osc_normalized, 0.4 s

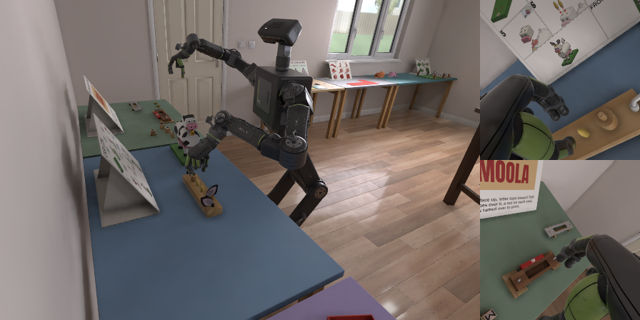R 448 -515 331, 6 -7 -100, 64 -76 9, 76, tips 15 1 124, 24 92 125, 6 92 125, -10 41 66, -22 39 60. L 458 254 105, 0 0 -100, -97 -23 0, 28, tips 15 -25 124, 23 -68 125, 7 -69 125, -10 -40 66, -22 -39 59. Base. Camera 617 1206 650, -29 -84 -46, -95 30 6

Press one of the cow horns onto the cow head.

[0.000, 0.000, 0.000, 0.000, 0.000, 0.000, -0.58, 0.000, 0.000, 0.000, 0.000, 0.000, 0.000, 0.000, 0.000, 0.000, 0.000, 0.000, 0.000, 0.000, 0.000, 0.000, 0.000, -0.008, -0.133, -0.002, 0.006, 0.000, 0.41, 0.000, 0.000, 0.000, 0.000, 0.000, 0.000, 0.000, 0.000, 0.000, 0.000, 0.000, 0.000, 0.000, 0.000, 0.000, 0.000, 0.000, 0.000]
